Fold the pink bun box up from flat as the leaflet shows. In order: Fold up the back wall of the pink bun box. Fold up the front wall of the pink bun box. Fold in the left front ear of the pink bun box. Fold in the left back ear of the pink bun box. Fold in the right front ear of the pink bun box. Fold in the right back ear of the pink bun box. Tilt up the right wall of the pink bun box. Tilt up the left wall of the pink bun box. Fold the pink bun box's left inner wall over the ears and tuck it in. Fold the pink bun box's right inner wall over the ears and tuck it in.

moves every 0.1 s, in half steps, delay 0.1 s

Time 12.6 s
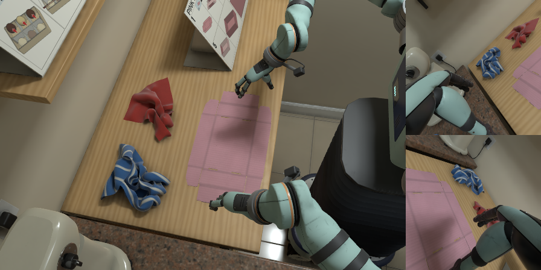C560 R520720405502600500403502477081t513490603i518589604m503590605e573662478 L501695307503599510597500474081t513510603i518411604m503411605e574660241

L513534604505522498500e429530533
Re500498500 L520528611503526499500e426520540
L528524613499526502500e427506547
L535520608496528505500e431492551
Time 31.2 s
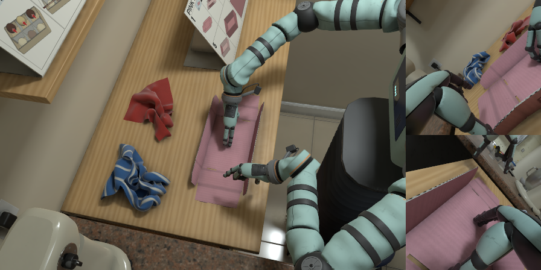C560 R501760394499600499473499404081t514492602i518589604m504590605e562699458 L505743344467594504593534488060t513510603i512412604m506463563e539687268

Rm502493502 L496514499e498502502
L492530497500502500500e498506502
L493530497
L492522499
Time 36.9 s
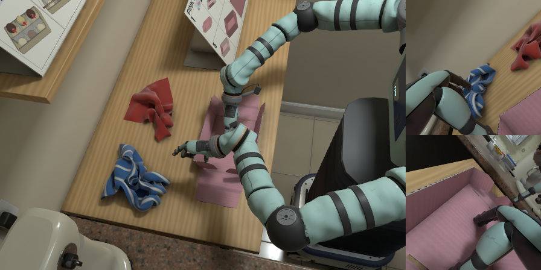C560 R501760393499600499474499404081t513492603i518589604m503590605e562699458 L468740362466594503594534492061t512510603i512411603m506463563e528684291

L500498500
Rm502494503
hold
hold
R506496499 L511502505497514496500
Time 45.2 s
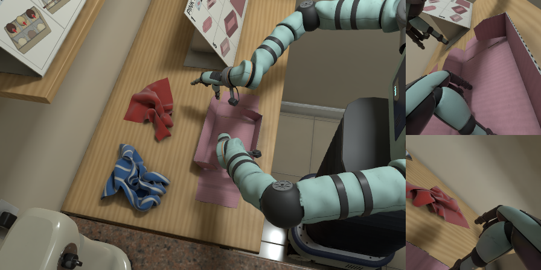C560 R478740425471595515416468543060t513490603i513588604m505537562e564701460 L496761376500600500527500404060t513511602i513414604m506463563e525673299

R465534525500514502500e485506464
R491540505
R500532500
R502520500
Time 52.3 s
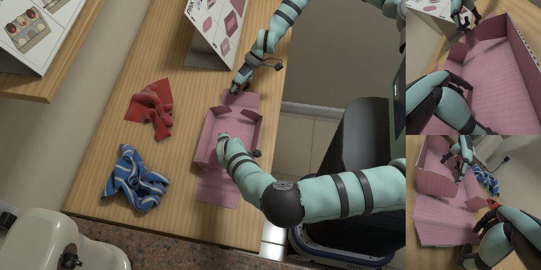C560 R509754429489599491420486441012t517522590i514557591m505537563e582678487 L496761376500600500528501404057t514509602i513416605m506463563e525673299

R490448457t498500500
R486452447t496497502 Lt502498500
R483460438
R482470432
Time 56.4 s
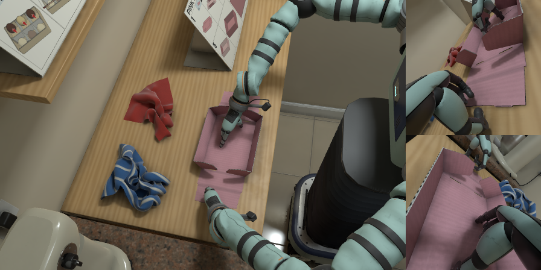C560 R500761390501600501431502428061t512489603i513590603m505537563e558684457 L484761332493599513543515411012t514478591i514443592m505463563e543685262

Rt502502500
R505512503i502501500 L502488502
R505500503t502503500 L502462500e497470496
R503488504i502500500 L502440500e501454492
R502476502t502504501i501499501 L502432502e505454491
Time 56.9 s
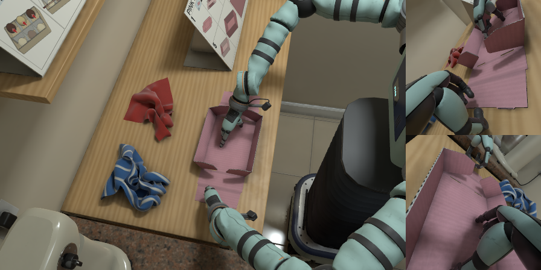C560 R501760391502600502431502428061t513491603i514591603m505537563e558684458 L484758332493599513543515411012t514478591i514443592m505463563e543681261

R505458503t500505502i499495502 L506434513500502498500t499504500i499496500
R508426511t499510498i498490501 L517454548495506497500t499508501i499492500
R510410527498504502500t499515490i498488497 L526474579492510497500t500504500i500497500
R517426560495508505500t499513487i499489493 L528484595492510497500t499506500i499494500e455466565
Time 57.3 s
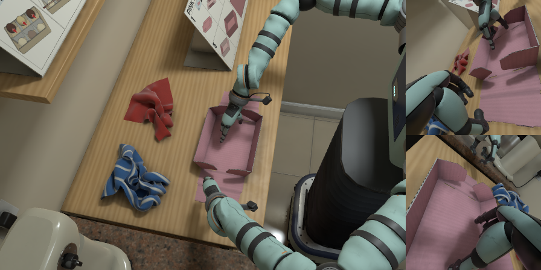C560 R501751392501600501431501428052t514497604i514586605m505537563e559677461 L485746336495599512542513410017t514481591i514440592m505463563e542672262

R523452588493510505500t500509489i500489487 L526490597492510497500t500503500i500498500e454470575
R527476601493510507500t500509494i500489490 L528496595492510497500t499508501i499492501e459476579
R529500603493512507500t501510498i501490494 L529504593492510497500t500502500i500498500e463484582
R530528597495512507500t500505499i501490498 L529516589492510497500t499506502i499493503e466494588
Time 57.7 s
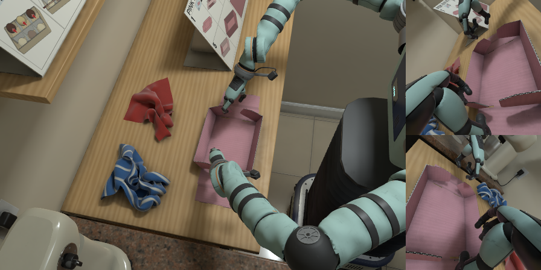C560 R504740408496600497426495433029t514512591i513569594m505537563e570670476 L491744356498600506535507407025t513487591i513434592m505463563e533664277

R527550589495510507500t500503499i501494499 L525532579493510497500t499502499i500498499
R523566579495510505500i501494500 L519556560494508499500t500507505i500493505
R520572566495508505500i501496500 L514566538496506499500t500509510i500490511
R512564545t500501500i500497500 L508548517t500514512i500485511
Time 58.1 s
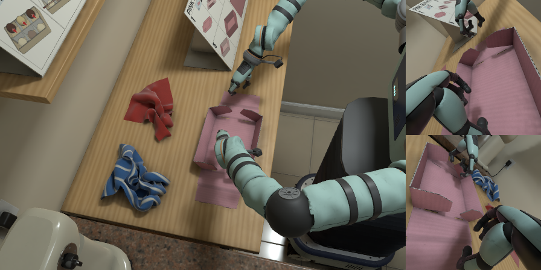C560 R509750428491599492421488439018t514518590i514560592m505537563e582676487 L496752373500600500528500404033t513492592i513429593m505463563e526667294

R507546523500504502500t501503501i500498500 L504526501t499514507i500487505
R505522507t501503500 L501516496t501511502
Rt501509498i502490496m500500498 L503514495t500506500
R504498497t500502500i500499500m500500499 L504512497
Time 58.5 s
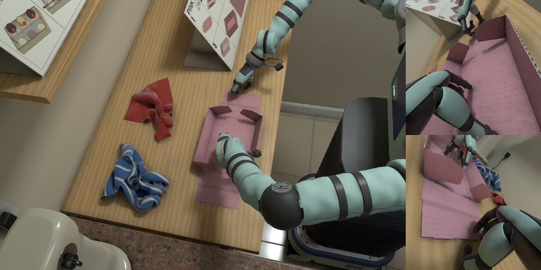C560 R510761435489599491420486442014t514520591i514557592m505537563e585683489 L496761376501600500527499404058t512508604i513412604m505463563e525673298

Rt500499500i500502500 L504514497t500502499
Rt500498501i499505502m500500501 Li501499500
hold
Lt502501500
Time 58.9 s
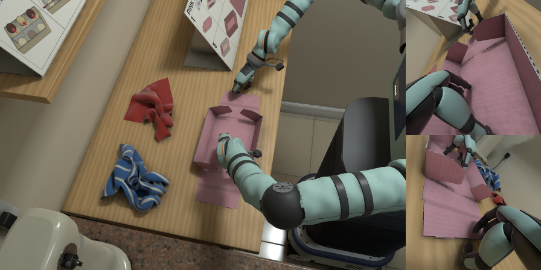C560 R511761435489599492420486442012t514522590i515556591m505537562e585683489 L496761376500600500527499404060t512510603i512412604m505463563e525674298

Li502499500
hold
hold
R500496498 Li502499499
Lt502501500
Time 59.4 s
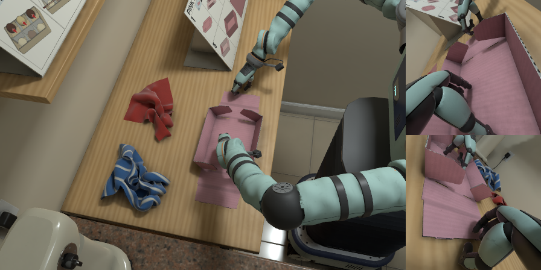C560 R511761435489599492420486442012t515523590i515557592m505537562e585683489 L496761376500600500527500404061t512511603i512412604m505463563e525674298

hold
Li502501500
Li502503501
Li502505502
Li502507503
R499504492 Lt502500500i502509503
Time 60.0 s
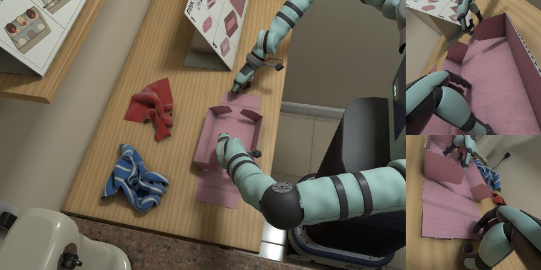C560 R511761435489599492420486442012t515523590i515557592m505537562e585683489 L496761376500600500527500404061t513511603i513412603m505463563e525674298

R498508488 Li502511503
R498508486 Li502512503
R498504488 Li501513503
R498500486 Lt501499500i501513503
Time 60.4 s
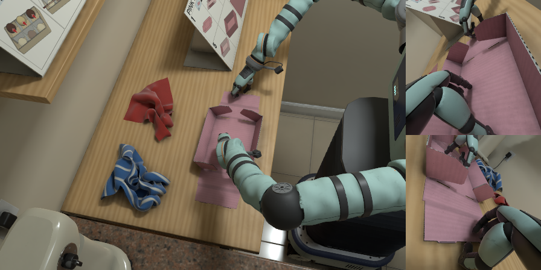C560 R510763433489599492420486442012t515523590i515557592m505537562e585685488 L496761376500600501527501404061t513512603i513413604m505463563e525674298

R498498486 Lt501498500i501513503
R498498486
R496498484t501500500 Lt503497501
R496496486 Lt503496501
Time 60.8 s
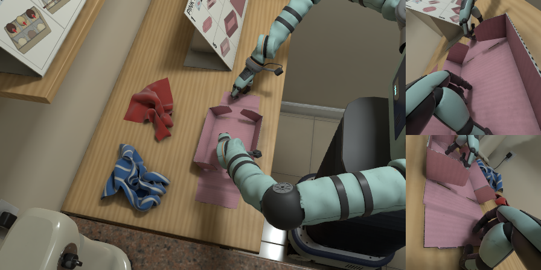C560 R510763432489599492420486442013t512521591i515557592m505537562e584687487 L496761376500600501527501404061t512512602i512414604m505463563e525674298

R497492490
R499488490t504502499 Lt504495501
R499484492 Lt504494501
R499480490t505503498 Lt503493501i502512502
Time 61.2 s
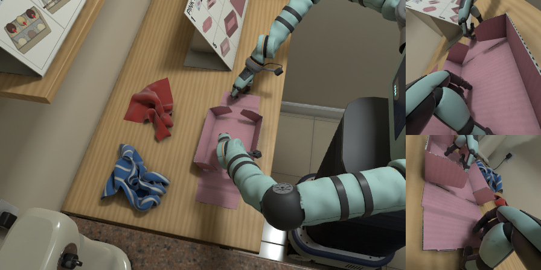C560 R510762431489599492420486442014t512520592i515557592m505537562e584686487 L496761376500600501527501404060t513512602i513414605m505463563e525674298

R498474488 Lt504493501
R498466486t505504498 Lt503494501
R497460482t505504498
R495454477 Li502512503
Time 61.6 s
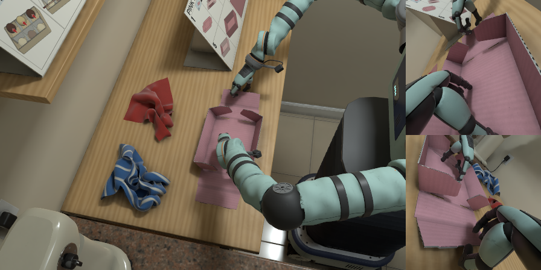C560 R509756430489599492420486442013t514521590i515557592m505537562e584683488 L496761376500600500527500404059t514510602i513414604m505463563e525674298

R492450469 Lt502496501
R490448455 Lt502496500
R488452443t502502500e471484480
R485462437t501501501e464490473 Lt501496500
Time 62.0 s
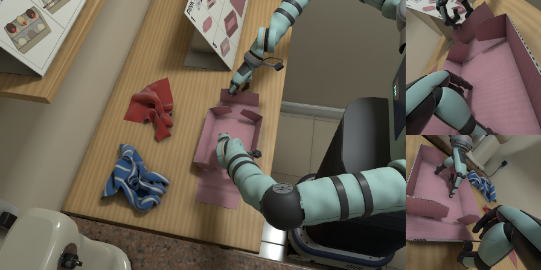C560 R508745422489599492420486442011t517523589i515557592m505537562e582679487 L496761376500600500527500404059t514510602i513414605m505463563e525674298

R482470434t500501501e461498469
R482482432t499500501
R482494434
R486502443t499499501
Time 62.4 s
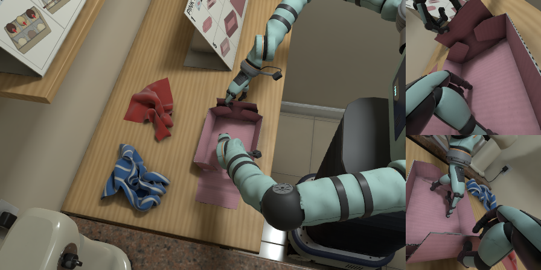C560 R504741408489599492420486442011t516524590i515557592m505537562e574679480 L496761376500600500527500404059t514510602i513414605m505463563e525674298

R489506453t499499501
R494506471t499499500 Lt500496501
R499500490t499499500
R504486512t499499500 Lt500495501
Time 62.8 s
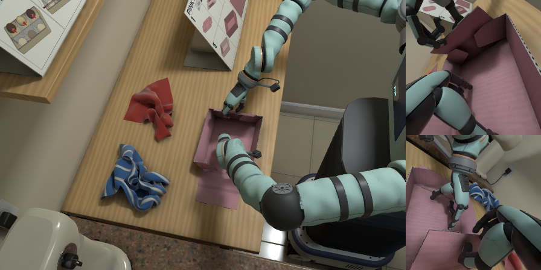C560 R502742399489599492420486442011t515523591i515557592m505537562e568682474 L496761376500600500527500404059t514510602i513414605m505463563e525674298

R506470527 Lt499495501
R510460539
R510456539 L505508495
R505458521 L505488495
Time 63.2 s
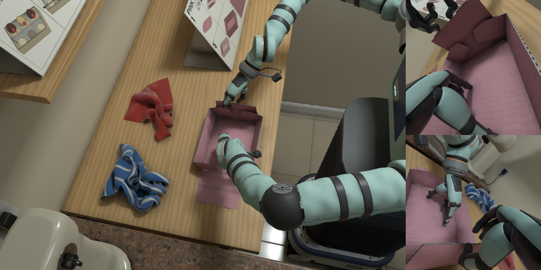C560 R503735406489599492420486442012t514522591i515557592m505537562e571677478 L496761376500600500527500404058t514510602i513414605m505463563e525674298

R500464500t500497500i500503500 L503458495t499495502i500511502
R497486480503496495500t499493501i499507500 L500422488t500493499i499506492e506444483
R499510466505490493500t500497500i500503500 L496404474500498502500t500487492i498505486e513442462
R498524458507488493500t499494500i499506500 L490420443504494501500t500486487i499505485e521468432
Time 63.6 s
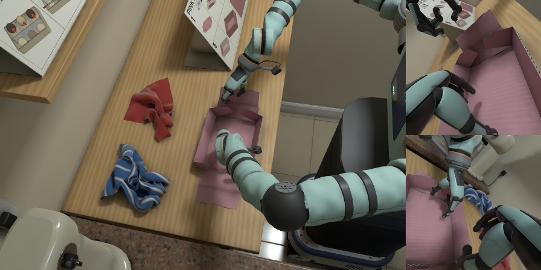C560 R503731405491599493421488440018t514518591i514561592m505537562e572672478 L495750374500600500527500404044t513502603i514428604m505463563e526666296

R493536452507488493500t500498499i500502499 L482446414508490503500t500489489i500506491e530490411
R491558449509486491500t499493500i499507500 L475476398510490503500t500491493i501509497e535512406
R493578451507488491500t500498500i500502500 L473498397510490503500t500491497i501510499
R495592462507490493500t499494501i499507502 L476526402508488503500t501494499i501505500
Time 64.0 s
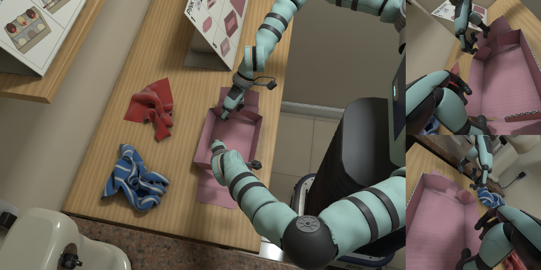C560 R501742395498600498427497432026t513513591i514566592m505537562e564676469 L491740356498600506534507406025t513487591i513437592m505463563e532662278

R497588476505492495500t499491507i499510508e481550454 L479546410507490503500t500497500i500505500
R501560492t500487512i499515513 L481562422507492503500i500503500
R502528500500498502500t501484512i500516510 L484570434507492503500
R505518503t501485506i501511504 L491566453504494501500t500497500i500501500
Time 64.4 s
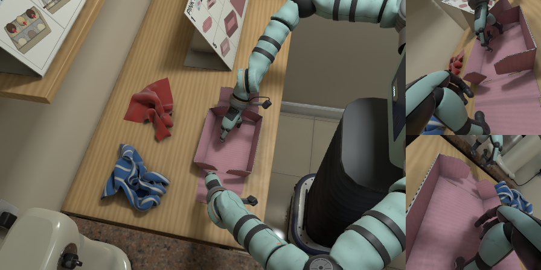C560 R500758390502600501430502428044t513502600i512581603m505537562e560686460 L485752337495599512540513409017t513483591i514443592m505463563e540673264

R505514503t500491501i501505500 L496550472502496502500t501496500
R502512502t499496499 L498526488t501495498i501506498m500500499
R502512502t499498499i500501500 Lt501487495i502513494m500500497
R503512504t499498499 Lt500499499i500502499m501500500
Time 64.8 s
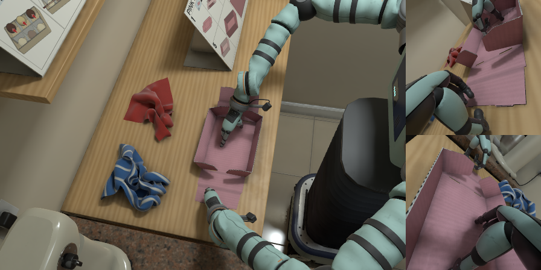C560 R500760390501600501431501428060t513490604i513588604m505537562e560688459 L484761331494599514542515411011t514478590i515446591m505463562e543684261

Lt500502501i499495502m500500501
hold
hold
Ri501502499 Lt500501501
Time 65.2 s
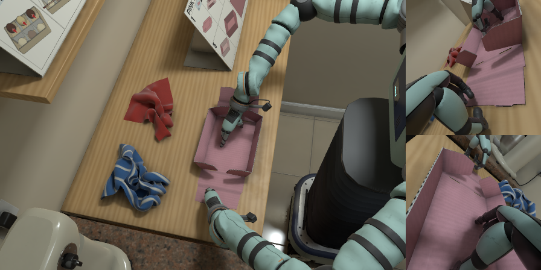C560 R500761390501600501431501428060t513489603i513588604m505537562e560688459 L484761331494599513542515411011t514478590i514444591m505463562e543685261

L501500504
L497506510
Ri500503499 L498512514
L500510514
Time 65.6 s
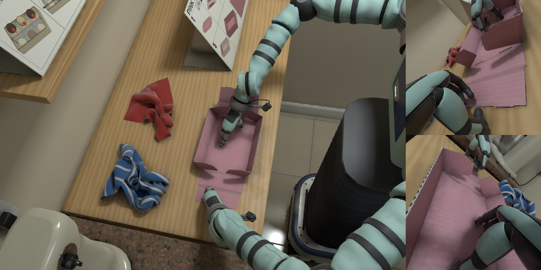C560 R500761390501600501431501428060t513489603i513587604m505537562e560688459 L484762332494599513542515411012t514478591i514443592m505463562e543685262

Ri500504499 L502504512
Rt499500499 L504500512
L504500514
Ri501503499 L502500516
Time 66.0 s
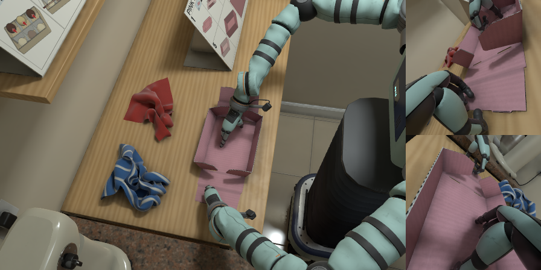C560 R500761390501600501431502428061t513489602i512589604m505537562e560688459 L484763334494599513543515411013t512479591i514443592m505463562e542686264

Rt500503501 L502500516t503499500
Rt501504501 L502498514
Rt502506502 L503494510t504498499
Rt502508502 L503490508t505498499
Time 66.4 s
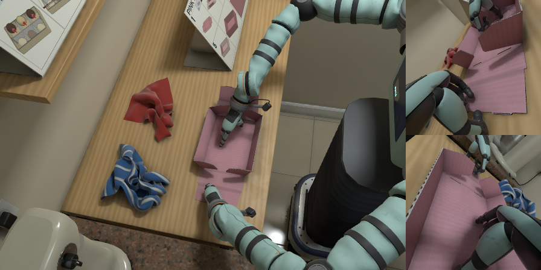C560 R500761391501600501430501428063t512488602i512590603m505537562e560688459 L484763335494599513542514411014t512480591i514443592m505463562e541686264

Rt502509503i502501500 L503484508t505497499
L503478508t506496498
L503472510e494478503
Rt502508502 L504466514e494470503
